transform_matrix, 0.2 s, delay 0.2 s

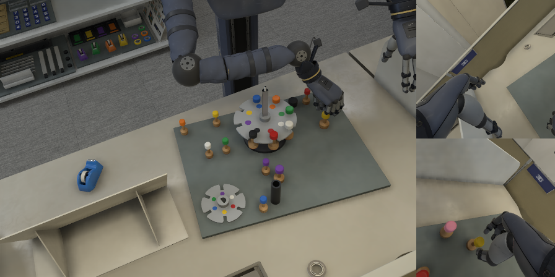R 461 138 89, 0 0 -100, 71 71 0, 21, tips 15 21 124, 15 72 125, 6 43 74, -10 40 66, -21 39 59. L 570 250 302, 0 0 -100, -100 0 0, 96, tips 15 12 123, 21 -106 124, 4 -106 125, -13 -107 122, -28 -104 102. Camera 1249 -313 1045, -63 6 -77, 21 97 -10
right matrix: -0.705 0.709 0.001 0.461 0.709 0.705 -0.001 0.138 -0.001 0.000 -1.000 0.089; gripper: 0.021; thumb: 0.015 0.021 0.124; index: 0.015 0.072 0.125; middle: 0.006 0.043 0.074; ring: -0.010 0.040 0.066; little: -0.021 0.039 0.059
left matrix: 0.001 -1.000 -0.001 0.570 -1.000 -0.001 0.000 0.250 0.000 0.001 -1.000 0.302; gripper: 0.096; thumb: 0.015 0.012 0.123; index: 0.021 -0.106 0.124; middle: 0.004 -0.106 0.125; ring: -0.013 -0.107 0.122; little: -0.028 -0.104 0.102

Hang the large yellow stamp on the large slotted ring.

right matrix: -0.704 0.710 0.001 0.460 0.710 0.704 0.000 0.138 -0.001 0.000 -1.000 0.075; thumb: 0.015 0.022 0.124; index: 0.015 0.071 0.125; middle: 0.006 0.044 0.073; little: -0.021 0.039 0.060
